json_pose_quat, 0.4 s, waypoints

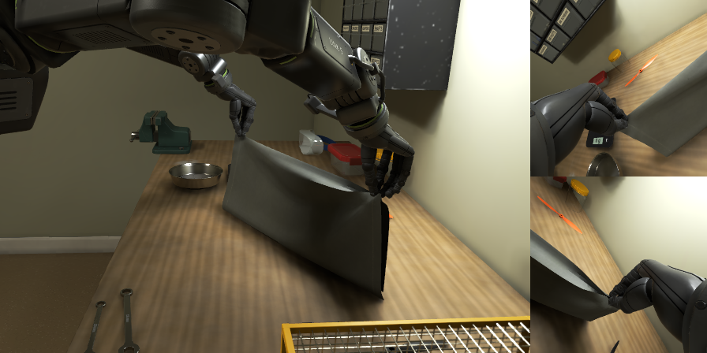R 449 -527 188, 2 0 -100, 95 -31 2, 0, tips 13 30 105, 17 40 105, 3 38 105, -10 39 103, -23 40 92. L 576 -117 194, 2 0 -100, -95 32 -2, 0, tips 11 -32 104, 17 -38 104, 3 -41 106, -10 -39 103, -23 -40 92. Camera -202 -826 426, 74 60 -31, 64 -77 3
{"right": {"position": [0.449, -0.527, 0.188], "rotation": [0.006, 0.810, 0.586, 0.005], "gripper": 0.000, "thumb": [0.013, 0.030, 0.105], "index": [0.017, 0.040, 0.105], "middle": [0.003, 0.038, 0.105], "ring": [-0.010, 0.039, 0.103], "little": [-0.023, 0.040, 0.092]}, "left": {"position": [0.576, -0.117, 0.194], "rotation": [0.006, -0.584, 0.812, -0.007], "gripper": 0.000, "thumb": [0.011, -0.032, 0.104], "index": [0.017, -0.038, 0.104], "middle": [0.003, -0.041, 0.106], "ring": [-0.010, -0.039, 0.103], "little": [-0.023, -0.040, 0.092]}}

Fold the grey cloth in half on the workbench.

{"right": {"position": [0.450, -0.527, 0.188], "thumb": [0.013, 0.041, 0.101], "index": [0.017, 0.035, 0.103], "middle": [0.003, 0.035, 0.104]}, "left": {"thumb": [0.013, -0.042, 0.101], "index": [0.017, -0.035, 0.103], "middle": [0.003, -0.037, 0.104]}}
